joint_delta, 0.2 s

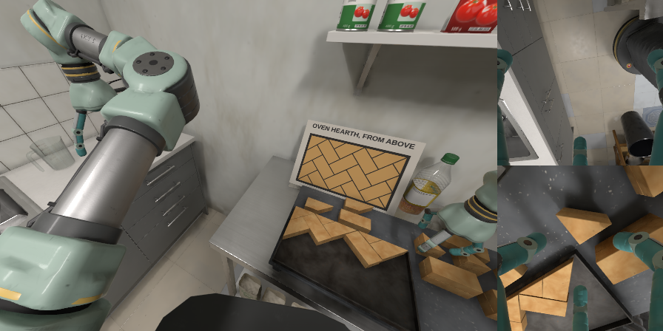R joints 108 75 -117 101 -115 89 -4, 444 -472 142, 8 1 -100, -100 -5 -8, 79, tips 0 -47 146, 41 24 147, -41 24 146. L joints 112 -10 84 80 -63 -129 63, 485 433 380, 0 0 -100, 0 -100 0, 142, tips 0 82 147, 71 -41 147, -71 -41 147. Torso joints 481. Base. Camera 112 10 628, 77 11 -63, 14 -99 0

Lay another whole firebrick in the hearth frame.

R492503507395507510519498t500500500i499499499m500500500 B500500500
